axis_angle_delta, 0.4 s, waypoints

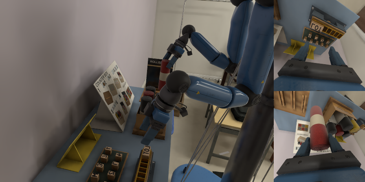R 400 -146 305, 42 31 -85, -60 80 -1, 59. L 386 399 205, 37 13 -92, -31 95 0, 68. Camera 291 915 626, 23 -87 -44, -96 -28 6

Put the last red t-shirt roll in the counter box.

right position: -1.3 12.4 1.8; rotation: 0.04 0.00 1.00 11.4; gripper: 4.6
left position: 0.0 0.0 0.0
